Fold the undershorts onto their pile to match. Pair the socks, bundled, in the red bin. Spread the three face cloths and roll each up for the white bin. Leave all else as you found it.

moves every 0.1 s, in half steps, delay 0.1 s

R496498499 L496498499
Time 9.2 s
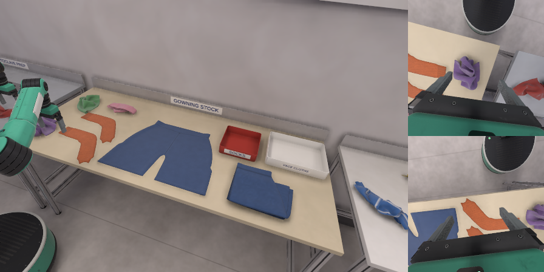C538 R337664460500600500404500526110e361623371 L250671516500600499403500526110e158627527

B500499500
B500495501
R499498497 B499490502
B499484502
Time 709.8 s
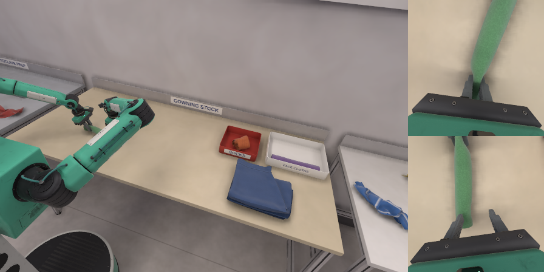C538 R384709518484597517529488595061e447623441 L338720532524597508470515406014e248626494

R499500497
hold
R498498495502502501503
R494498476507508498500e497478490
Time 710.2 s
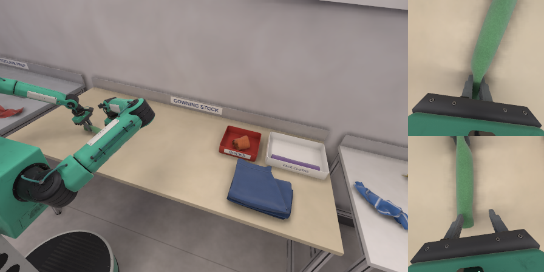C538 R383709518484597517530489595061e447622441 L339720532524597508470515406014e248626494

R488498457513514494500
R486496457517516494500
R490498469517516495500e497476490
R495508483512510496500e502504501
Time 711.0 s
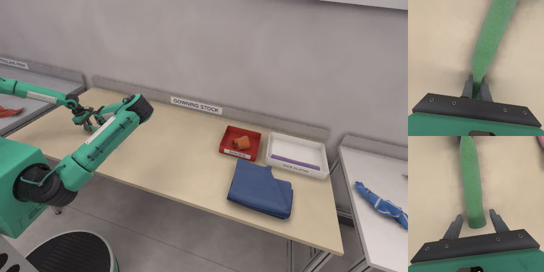C538 R381714510493594534540471587064e447616438 L339720532524597508470515406014e248626494

R501526498508500496486e507534511
R501516498
R499508497502500501495
R499502497500500500500
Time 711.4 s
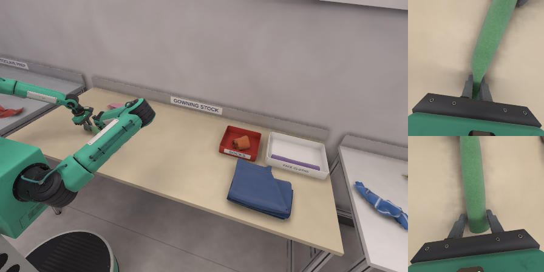C538 R381719510495592538539467586045e448621440 L339720532524597508470515406014e248626494

R501502498
hold
hold
R499498497500500500496
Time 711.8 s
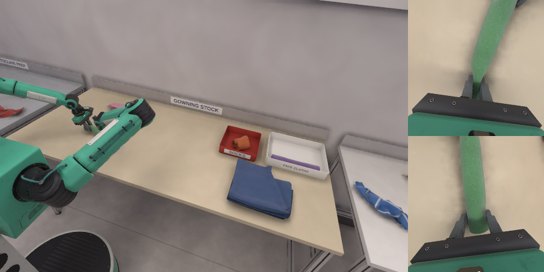C538 R381719510495593538539467586045e448622440 L338720532524597508470515406014e248626494

hold
hold
hold
R501500498500500500496
hold
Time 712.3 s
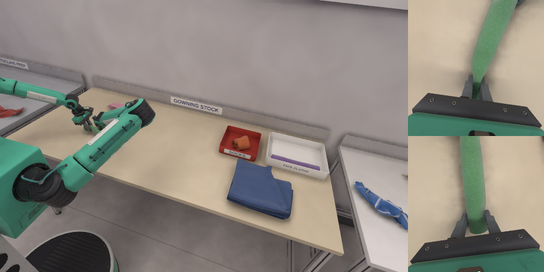C538 R381719510495593538539467586041e448622440 L339720532524597508470515406014e248626494

hold
hold
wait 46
R499498497500500500490
hold
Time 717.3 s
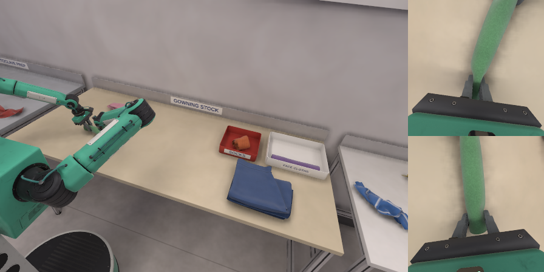C538 R381719510495593538539467586033e448622440 L339720532524597508470515406014e248626494

R499496497500500500490
R501496498500500500490
R501494498500500500491
R501494498500500500491
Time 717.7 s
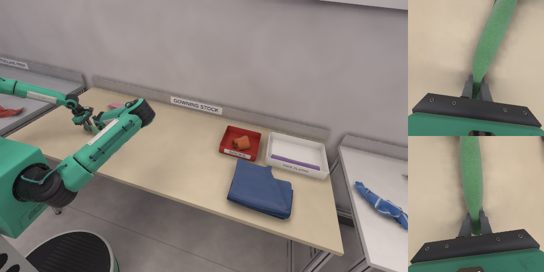C538 R381719510495593537539467586014e448622440 L339720532524597508470515406014e248626494

R501496498500500500493
hold
hold
hold
R499496502495496502500 L498494495
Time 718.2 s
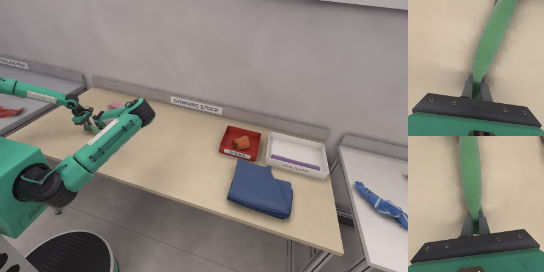C538 R381718510495593537539467586012e448621440 L339720532524597508470515406014e248626494

R502490505490490505500 L496490492
R504484506485488507500 L496482492
R504478506485488507500 L498474493
R504472506485488505500 L498468495
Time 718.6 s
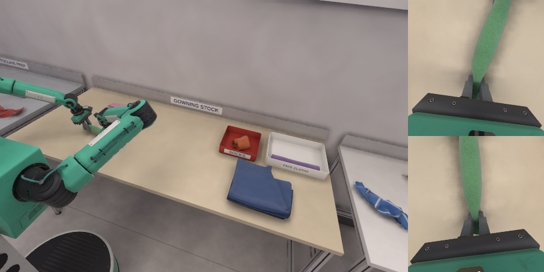C538 R382716511490595529535476591012e450623439 L338717531524597508470515406014e247625493

R504466506485490505500 L498466495
R504456508490494503500 L500456496
R505444510496496500500 L499444497499500502500
R505428510497498501500 L498428499
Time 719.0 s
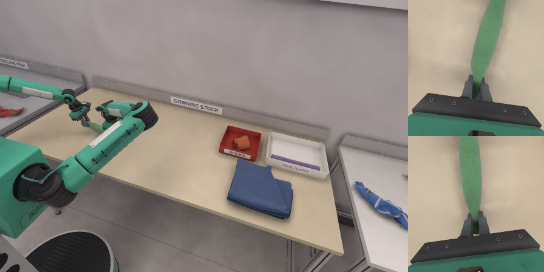C538 R383708513485597520530485594012e451624438 L338709531524597508470515406014e245622492

R505414510e495470490 L498412499497500501500
R507400511 L500400500
R503398510498500499500 L500400500e502464484
R502434505 L501434498
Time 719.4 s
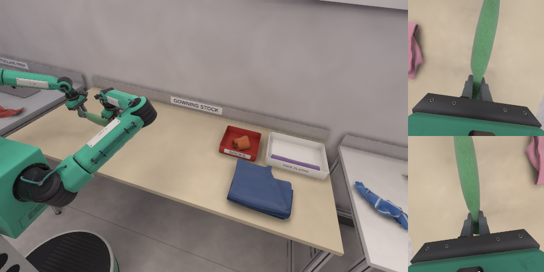C538 R384689516485597520530486594012e451617435 L338690531523597507470514406014e243615489

L501476498
R500500500 L500498500
hold
hold
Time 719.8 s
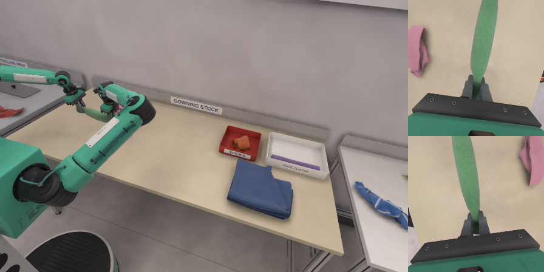C538 R384684517485597519530486594012e450615435 L338685532523597507470514406014e243612487

hold
R501498496
R501498496 L499498497
hold
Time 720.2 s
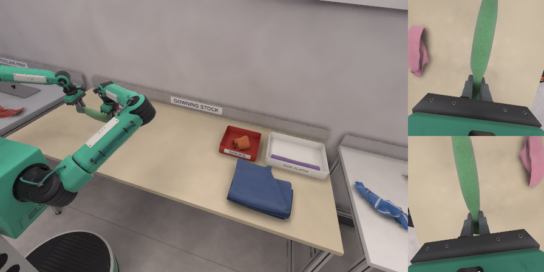C538 R384684517485597519530486594012e450614435 L338685531523597507470514406014e243612487

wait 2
B500499500
B500496500
B500492500
B501487500
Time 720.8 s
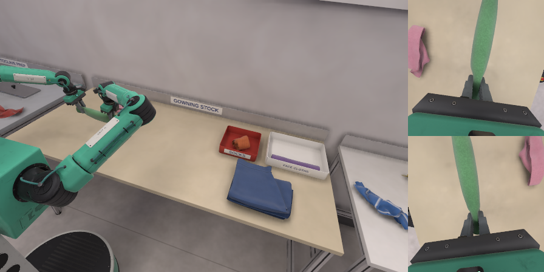C538 R384684517485597519530486594012e451614434 L338685531523597507470514406014e243612487

B501482500
B501478500
B501474500
B501469500
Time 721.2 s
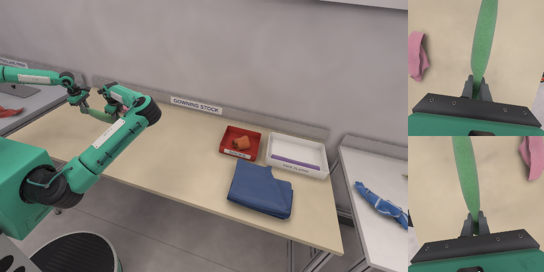C538 R391684515485597519530486594012e458614433 L345685530523597507470514406014e250612485

B502465500
B502461499
B502457499
B502453500
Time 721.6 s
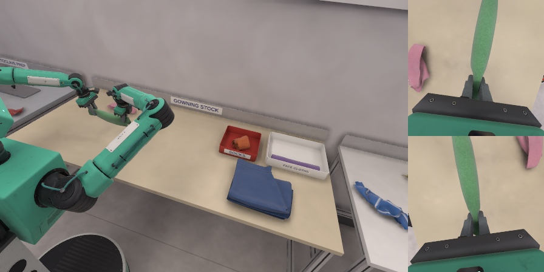C538 R405684512485597519530486594012e472614429 L359685526523597507470514406014e264612482

B502450500
B502447499
B502443499
B503440500
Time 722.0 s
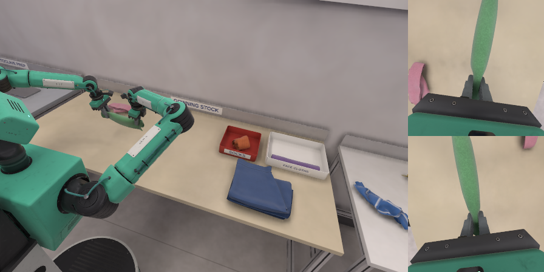C538 R426684506485597519530486594012e492614424 L380685521523597507470514406014e285612477

B503437500
B503435499
B503433499
B503430500
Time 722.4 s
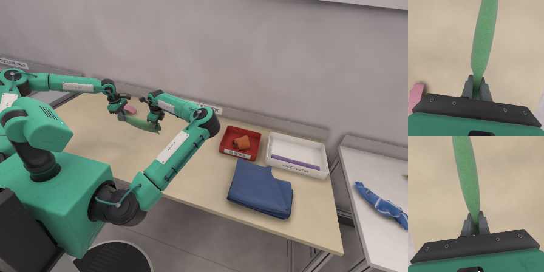C538 R453684500485597519530486594012e518614417 L406685515523597507469514406014e311612471

B503429500
B503427499
B503426499
B503424499
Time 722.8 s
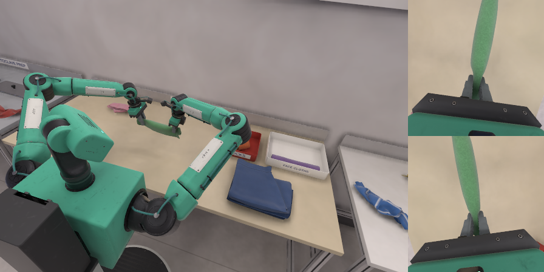C538 R482684493485597519530486594012e548614410 L436685507523597507469514406014e341612464

B504424499
B504424499
B504423500
B503423500
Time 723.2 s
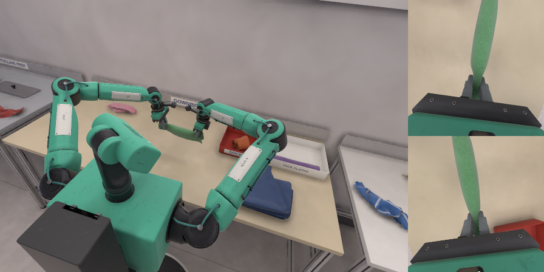C538 R514684485485597519531486594012e580614402 L468685500523597507469514406014e373612456

B503423499
B503424499
B503425499
B503426500
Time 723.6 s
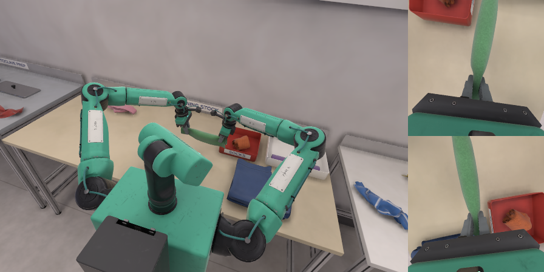C538 R546684476485597519531486594012e612614394 L500685491523597507469514406014e405612448

B504428500
B504429499
B503430499
B503433499
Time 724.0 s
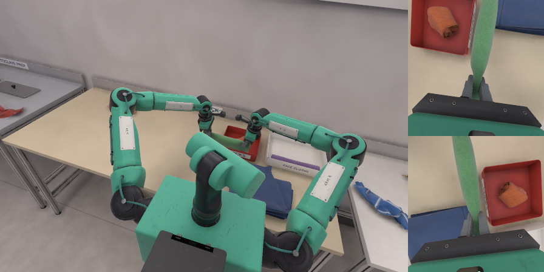C538 R577684469485597519531486594012e642614386 L531685484523597507469514406014e435612441

B503436500
B502438500
B502441500
B503444499
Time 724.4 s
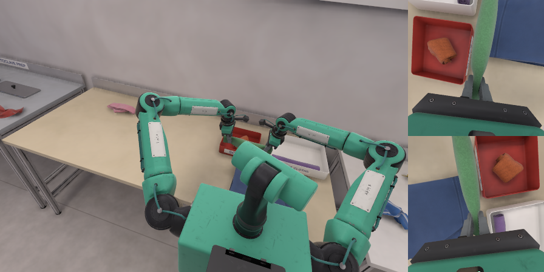C538 R604684462485597519531486594012e669614379 L558685477523597507469514406014e462612434

B503447499
B502451500
B502454500
B502458499
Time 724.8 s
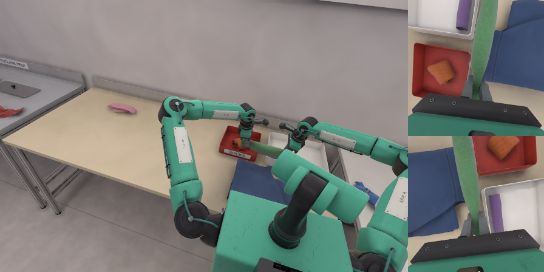C538 R627684456485597519531486594012e692615373 L581685472523597507469514406014e485612428

B502462500
B501467500
B501470500
B501474500
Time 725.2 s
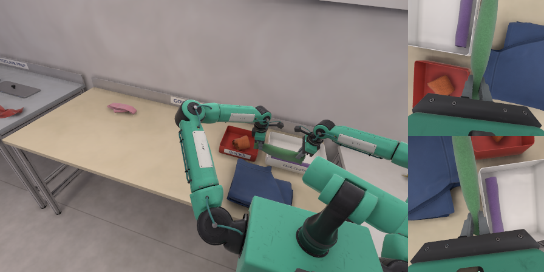C538 R643684452485597519531486594012e708614369 L597685467523597507468514406014e501612424

B501479500
B501484499
B501488500
B500492500
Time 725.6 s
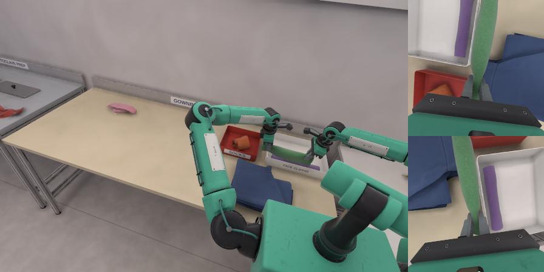C538 R652684450485597519531486594012e717614366 L606685465523597507468514406014e510612422

hold
hold
hold
hold
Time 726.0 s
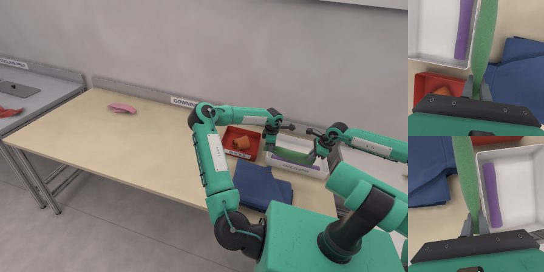C538 R654684449485597519531486594012e719614366 L608685464523597507468514406014e512612421

hold
hold
hold
hold
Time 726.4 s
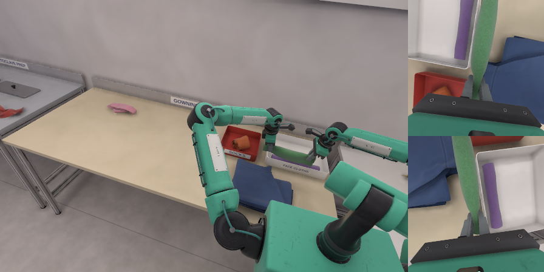C538 R654684449485597519531486594012e719614366 L608685464523597507468514406014e512612422

R533500514 L534500513
R567500531503500499500 L568500529503500499500
R583504539 L584504538
R577504539503498499500 L578504537503498499500
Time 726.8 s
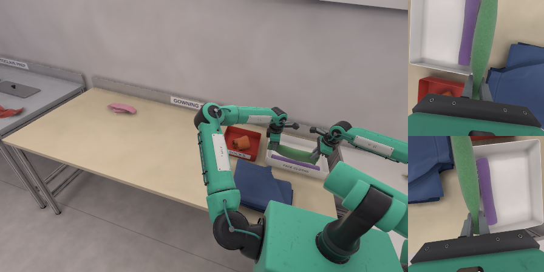C538 R663684454486597520531485594012e721617365 L617685469523597507468515406014e519613424

R566504541 L566504540
R554506544503500499500 L555506542505500498500
R542510548503500499500 L545510546
R536510552503500497500e479520528 L537512550505500498500e560528510
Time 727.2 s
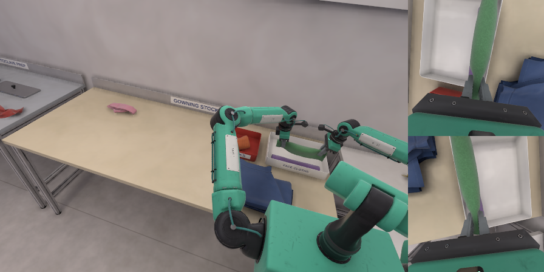C538 R677686463486597521531484594012e723622366 L631687478524597509469516406014e535617427

R529516553505500498500e475524533 L529516553505498498500
R522520555507498498500e472528535 L522520555507498498500
R520530556507500498500 L519532558507500498500
R516538559508500496500 L518538560508500496500
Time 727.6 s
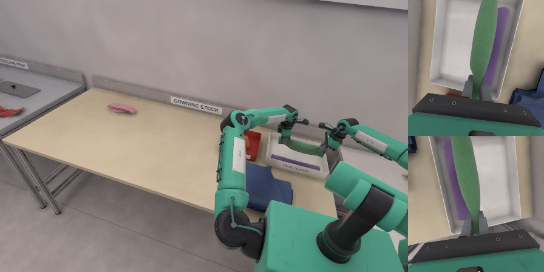C538 R683691475486596524530480593012e719626372 L637691490525596512470520407014e546623429

R516546559508500496500 L516544561508500496500
R513546556 L513546556507500498500
R508528535505500498500 L508530535
hold
